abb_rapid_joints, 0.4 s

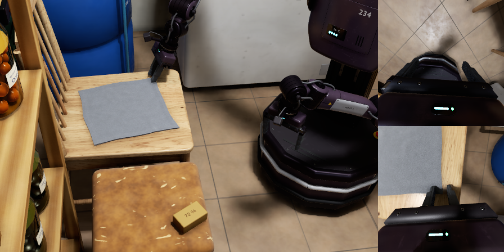R joints 25 104 -58 106 -37 -12 129, 395 -576 472, 36 -24 -90, -56 -83 0, 28. L joints 8 -5 -43 105 4 -115 40, 372 -45 462, 0 0 -100, 0 -100 0, 110. Torso joints 330. Camera 1468 343 1586, -59 -41 -70, -60 80 3
T_ROB_R: MoveAbsJ [25.5,104.4,-57.8,105.5,-36.7,-11.9,129.4], vmax, fine, tool0;
T_ROB_R: g_MoveTo 28.3;
T_ROB_L: MoveAbsJ [8.0,-5.3,-42.9,105.4,3.7,-114.9,39.8], vmax, fine, tool0;
T_ROB_L: g_MoveTo 110.0;
Set_torso [329.9];

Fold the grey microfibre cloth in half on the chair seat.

T_ROB_R: MoveAbsJ [25.5,103.8,-57.3,105.3,-37.9,-12.1,129.4], vmax, fine, tool0;
T_ROB_R: g_MoveTo 13.3;
T_ROB_L: MoveAbsJ [8.1,-5.4,-42.9,105.3,3.7,-115.0,39.8], vmax, fine, tool0;
